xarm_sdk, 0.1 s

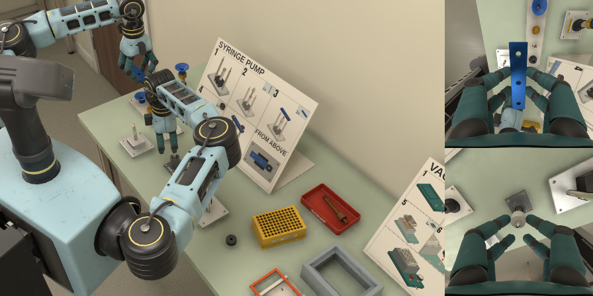R 478 79 97, 0 0 -100, -70 -72 0, 22, tips 19 -20 131, 19 18 131, -19 15 131, -19 -14 130. L 558 233 241, 0 0 -100, 94 -33 0, 18, tips 19 16 130, 19 -18 130, -19 -17 131, -19 17 131. Base. Camera -255 -612 1069, 59 40 -70, 56 -83 0
right.set_servo_cartesian([478.2, 79.4, 97.2, -180.0, -0.1, -44.1])
right.set_gripper_position(169)
right.move_thumb(18.7, -20.1, 130.7)
right.move_index(18.6, 18.3, 130.7)
right.move_middle(-18.6, 14.8, 130.8)
right.move_ring(-18.6, -14.2, 130.5)
left.set_servo_cartesian([558.3, 233.1, 240.6, -180.0, -0.2, 70.4])
left.set_gripper_position(135)
left.move_thumb(18.6, 16.3, 130.5)
left.move_index(18.6, -17.7, 130.5)
left.move_middle(-18.6, -17.2, 130.7)
left.move_ring(-18.6, 16.9, 130.6)
base.move(0.0, 0.0, 0.0)

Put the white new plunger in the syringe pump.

right.set_servo_cartesian([478.0, 79.5, 109.5, -180.0, -0.1, -44.1])
right.set_gripper_position(18)
right.move_thumb(18.7, -17.1, 130.7)
right.move_index(18.6, 15.4, 130.7)
right.move_middle(-18.6, 13.7, 130.8)
right.move_ring(-18.6, -14.2, 131.5)
left.set_servo_cartesian([558.2, 233.2, 240.9, -180.0, -0.2, 70.4])
left.set_gripper_position(24)
left.move_thumb(18.6, 0.4, 124.1)
left.move_index(18.6, 7.8, 118.2)
left.move_middle(-18.6, 8.5, 118.3)
left.move_ring(-18.6, -6.5, 120.4)
base.move(-0.1, 0.0, 0.0)
